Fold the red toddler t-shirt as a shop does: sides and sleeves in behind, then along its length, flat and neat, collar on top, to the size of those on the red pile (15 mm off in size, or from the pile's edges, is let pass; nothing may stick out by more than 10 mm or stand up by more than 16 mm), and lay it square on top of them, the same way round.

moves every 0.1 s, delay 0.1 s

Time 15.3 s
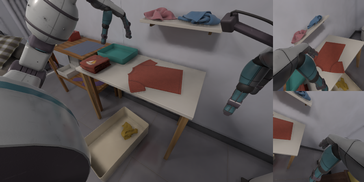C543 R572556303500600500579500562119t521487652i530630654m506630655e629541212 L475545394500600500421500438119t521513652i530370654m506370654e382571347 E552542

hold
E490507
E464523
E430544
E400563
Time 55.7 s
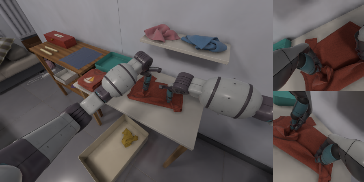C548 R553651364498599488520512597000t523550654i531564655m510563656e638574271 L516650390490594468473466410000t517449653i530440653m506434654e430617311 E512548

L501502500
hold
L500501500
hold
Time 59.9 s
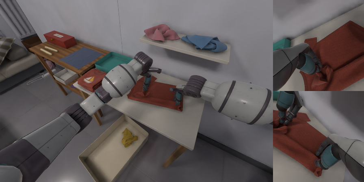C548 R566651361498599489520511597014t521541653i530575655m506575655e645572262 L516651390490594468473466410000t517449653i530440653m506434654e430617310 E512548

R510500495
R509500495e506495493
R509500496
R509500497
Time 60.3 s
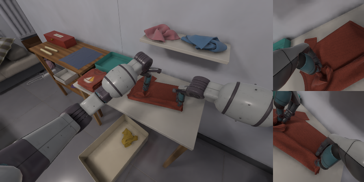C548 R569651359498599489520511597014t521541653i530575655m506575655e647571259 L516651390490594468473466410000t517449653i530440653m506434654e430617310 E512548

R510501498
R510500499
R510500499
R510500499
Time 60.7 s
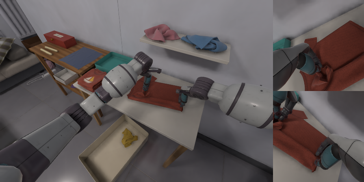C548 R573651359498599489520511597014t521541653i530575655m506575655e649570256 L516651390490594468473466410000t517449653i530440653m506434654e430617310 E512548

R511500500
R511500500
R510500500
R509500501
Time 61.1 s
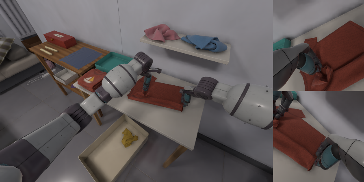C548 R578651358498599489520511597014t521541653i530575655m506575655e650569254 L516651390490594468473466410000t517449653i530440653m506434654e430617310 E512548

R509499502
R510499502
R511499502e504494496
R510499502
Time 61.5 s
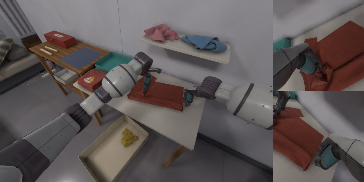C548 R582651359498599489520511597014t521541653i530575655m506575655e651569252 L516651390490594468473466410000t517449653i530440653m506434654e430617310 E512548

R506498501
hold
hold
hold
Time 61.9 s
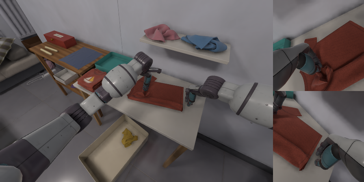C548 R585651359498599489520511597014t521541653i530575655m506575655e652567251 L516651390490594468473466410000t517449653i530440653m506434654e430617310 E512548

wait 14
Lt505489496i500501499m500502498
Lt504501498i500492501m500495499
Lt504510500i500486502m500491500
Lt504512500i500486502m500491500
Lt502510501m500494501
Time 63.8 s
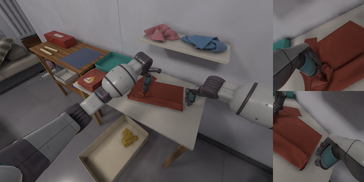C548 R584651359498599489520511597014t521541653i530575655m506575655e652567251 L516651390490594468473466410004t521453652i530430654m506427654e430617310 E512548

hold
hold
hold
L500500501501500500500
L501500502503500499500
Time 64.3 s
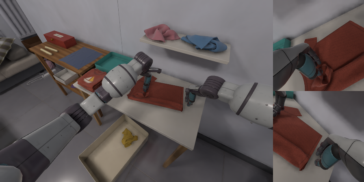C548 R584651359498599489520511597014t521541653i530575655m506575655e652567251 L516651390490594468473466410016t522460653i530424654m506423655e430617310 E512548

L501501503505500498500
L501501503506500498500
L501501505506500498500
L501501505506500498500
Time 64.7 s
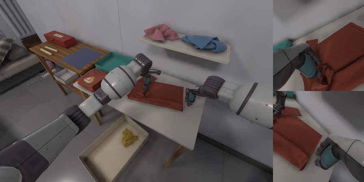C548 R584651359498599489520511597014t521541653i530575655m506575655e652567251 L516651391492596475472474408016t522461653i530424654m506423655e428619309 E512548

L501501506506500498500
L501501506506500498500e494501498
L501500506506500498500
L501500507506500498500
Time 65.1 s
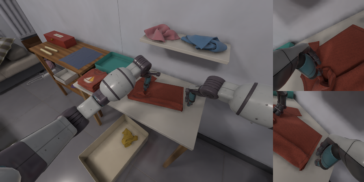C548 R584651359498599489520511597014t521541653i530575655m506575655e652567251 L517652394495598483472482406016t522461653i530424654m506423655e426620307 E512548

L501501508506500498500
L501500509506500498500
L501500510506500499500
L501500511506500499500
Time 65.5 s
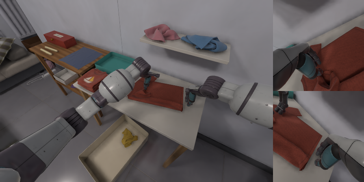C548 R584651359498599489520511597014t521541653i530575655m506575655e652567251 L517652398497600491471491405016t522461653i530424654m506423655e425620306 E512548

L501500511506500498500
L501499510506500498500
L501498510505499498500
L502498510504499498500
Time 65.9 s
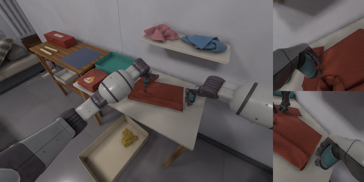C548 R584651359498599489520511597014t521541653i530575655m506575655e652567251 L518651403500600500471499404016t522461653i530424654m506423655e424621306 E512548

L502496510503500499500
L502494509503500499500
L501491509504500499500
L501491508504500499500
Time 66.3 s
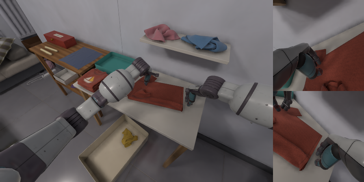C548 R584651359498599489520511597014t521541653i530575655m506575655e652567251 L519650407501600504472504404016t522461653i530424654m506423655e425620306 E512548

L501493506
hold
hold
hold
L499499499500502500500t499503500i500496500m500497500
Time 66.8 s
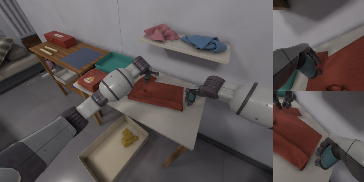C548 R584651359498599489520511597014t521541653i530575655m506575655e652567251 L519647409502600507472507404016t522461653i530424654m506423655e425620307 E512548

L499498498500504500500t499505500i500495500m500495500
L499498497500506500500
L498498496500507500500t500502500
L498497496499508500500i500499500
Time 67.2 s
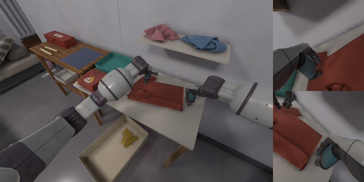C548 R584651359498599489520511597014t521541653i530575655m506575655e652567251 L519647409502600507467507406025t521465653i530420654m506419655e424619307 E512548

L498497495499508500500
L498497495499509500500
L498498495499509500500e488493503
L498497495499510500500
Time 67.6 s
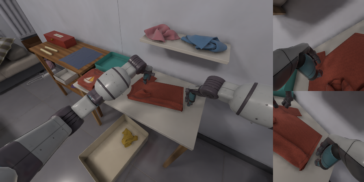C548 R584651359498599489520511597014t521541653i530575655m506575655e652567251 L518646407502600506456506410026t521465653i530419654m506419655e420618307 E512548

L497497494499511501500
L497497494499511500500
L498497495499512500500
L498498494499512500500
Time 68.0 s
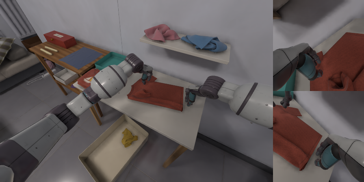C548 R584651359498599489520511597014t521541653i530575655m506575655e652567251 L517644404502600505443505418026t521465653i530419654m506419655e415615309 E512548

L497498494499512500500
L497499493499513500500
L498499494499513500500
L498500494499513500500
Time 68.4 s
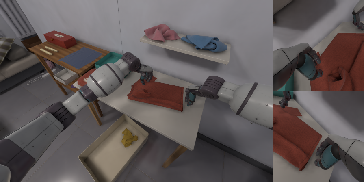C548 R584651359498599489520511597014t521541653i530575655m506575655e652567251 L516644402502600503429504430026t521465653i530419654m506419655e411613309 E512548

L498501494499513501500
L498501493499513501500
L498500493499513500500
L498500494499513500500
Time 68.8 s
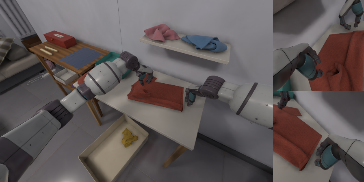C548 R584651359498599489520511597014t521541653i530575655m506575655e652567251 L515644399502600502417503445026t521465653i530419654m506419655e409611310 E512548

L498500494499513501500
L499500494499512501500
L499501494499512500500
L498501494499512500500
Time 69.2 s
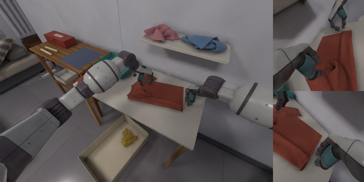C548 R584651359498599489520511597014t521541653i530575655m506575655e652567251 L515644396501600501408502461026t521465653i530419654m506419655e409609312 E512548

L498500494499512501500
L498500495499511501500
L499501495499511501500
L499502495500510500500
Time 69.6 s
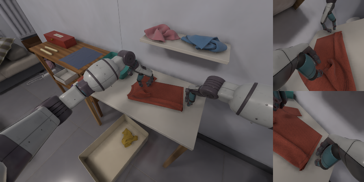C548 R584651359498599489520511597014t521541653i530575655m506575655e652567251 L514644394501600501403501478026t521465653i530419654m506419655e409607313 E512548

L499502495500510500500
L498507495499509501500
L499512495499508500500
L499515496500505500500
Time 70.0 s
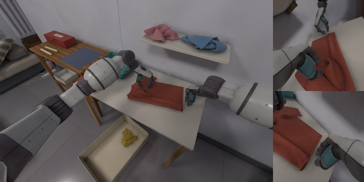C548 R584651359498599489520511597014t521541653i530575655m506575655e652567251 L513645391500600500400500492026t521465653i530419654m506419655e410606314 E512548

L500514498500503500500
L500512500
L500510500
L500506500
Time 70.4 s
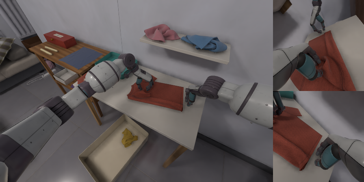C548 R584651359498599489520511597014t521541653i530575655m506575655e652567251 L513651390500600500400500498026t521465653i530419654m506419655e411608313 E512548

hold
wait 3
Lt500498500i500502500m500503500
L500501501t500495500i500504500m500505500
L499502501i500505500m500505500
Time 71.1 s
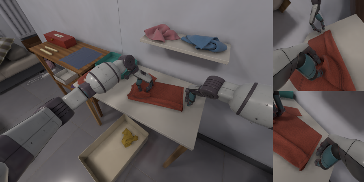C548 R584651359498599489520511597014t521541653i530575655m506575655e652567251 L513653390500600500400500497025t521465653i530419654m506419655e411609313 E512548

L499502500t500496500i500505500m500504500
Li500502499m500502499
Lt501490497i500506498m500504498
Lt500499500i500500501m500501500
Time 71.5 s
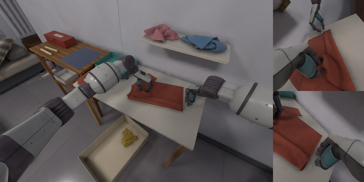C548 R584651359498599489520511597014t521541653i530575655m506575655e652567251 L513653390500600500400500497015t521460653i530425654m506425654e411609312 E512548

Lt500498499i500501500m500501500
Lt501494499i500504499m500502500
Lt502484495i500511496m500506498
Lt503475490i499516493m501509496
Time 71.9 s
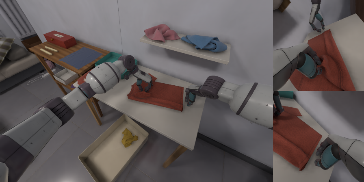C548 R584651359498599489520511597014t521541653i530575655m506575655e652567251 L513653390500600500400500497007t522455652i530428654m506427654e411609312 E512548

Lt503475489i499517493m501509496
Li499518493
Lt504476489
Lt504475489i500520492m500504499
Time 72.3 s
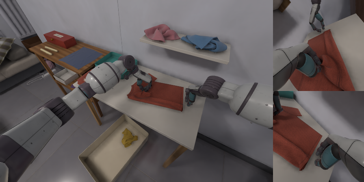C548 R584651359498599489520511597014t521541653i530575655m506575655e652567251 L513653390500600500400500497000t522449651i529430653m506435651e411609312 E512548

hold
Li500521492m500505499
Lt504474488m500505498
Lm500505498
L500498501t504473488i499522491m500505498
L500496502
L501494503t504472488m501505498
L501495504
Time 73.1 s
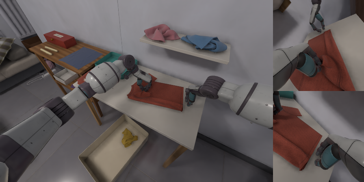C548 R584651359498599489520511597014t521541653i530575655m506575655e652567251 L513653391500600500400500497000t521449651i529431654m506437651e411608313 E512548

L500497505t505471487i500523490m501506497
L500499505
L500500506
L500500507
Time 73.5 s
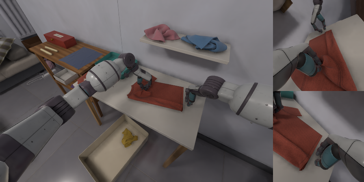C548 R584651359498599489520511597014t521541653i530575655m506575655e652567251 L513651393500600500400500497000t522449651i530430654m507436652e412608314 E512548

L500501508
L501501508
L501500508
L501500508
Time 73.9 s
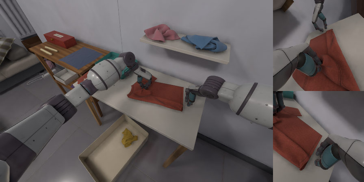C548 R584651359498599489520511597014t521541653i530575655m506575655e652567251 L513651396500600500400500497000t522449651i530430654m507436652e414607315 E512548

L500500507
L500500505
L500500503
hold
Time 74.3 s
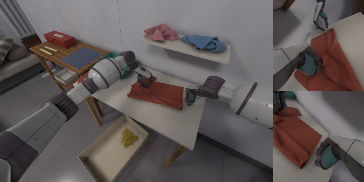C548 R584651359498599489520511597014t521541653i530575655m506575655e652567251 L513651399500600500400500497000t522449651i530430654m507436652e416606317 E512548

hold
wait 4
L499498499
L499495497
L499492495
